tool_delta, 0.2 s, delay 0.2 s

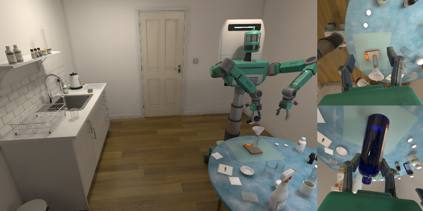R 794 722 1332, 7 96 -27, 97 0 24, 46. L 1009 700 1341, 0 100 0, 24 0 -97, 80. Base. Camera 1010, -1 40 92, 100 1 0

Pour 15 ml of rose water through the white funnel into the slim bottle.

R463409506501463500491 L500500500 B500500500
